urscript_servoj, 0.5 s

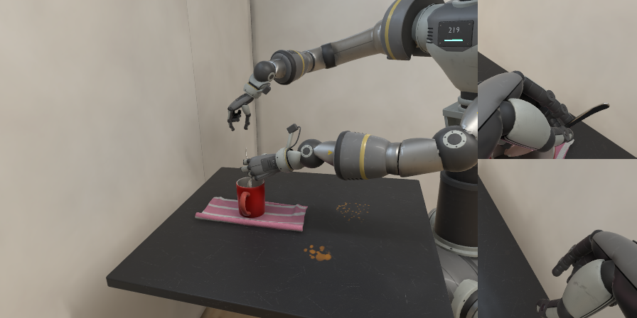R joints 13 76 -7 103 51 -57 42, 544 -490 186, 0 0 -100, 94 -34 0, 19, tips 13 18 105, 13 61 105, 5 36 62, -8 34 55, -18 33 51. L joints 58 -2 -70 64 14 -17 104, 629 -259 137, 0 -91 -41, -100 0 0, 1, tips 13 -32 105, 21 -44 105, 5 -46 105, -8 -36 47, -18 -35 43. Torso joints 233. Camera 1057 622 505, -39 -86 -33, -90 43 -6
servoj([0.2213, 1.3294, -0.1135, 1.8012, 0.8967, -1.0034, 0.7343]) # right
rq_move(196) # right
set_thumb([0.013, 0.018, 0.105]) # right
set_index([0.013, 0.061, 0.105]) # right
set_middle([0.005, 0.036, 0.062]) # right
set_ring([-0.008, 0.034, 0.055]) # right
set_little([-0.018, 0.033, 0.051]) # right
servoj([1.0147, -0.0268, -1.2204, 1.1158, 0.2466, -0.3027, 1.8167]) # left
rq_move(253) # left
set_thumb([0.013, -0.032, 0.105]) # left
set_index([0.021, -0.044, 0.105]) # left
set_middle([0.005, -0.046, 0.105]) # left
set_ring([-0.008, -0.036, 0.047]) # left
set_little([-0.018, -0.035, 0.043]) # left
set_torso([0.233])

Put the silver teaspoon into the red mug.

rq_move(194) # right
set_thumb([0.013, 0.017, 0.105]) # right
set_middle([0.005, 0.037, 0.062]) # right
rq_move(203) # left
set_thumb([0.013, -0.023, 0.105]) # left
set_index([0.021, -0.055, 0.105]) # left
set_middle([0.005, -0.055, 0.105]) # left
set_ring([-0.008, -0.035, 0.050]) # left
set_little([-0.018, -0.034, 0.045]) # left
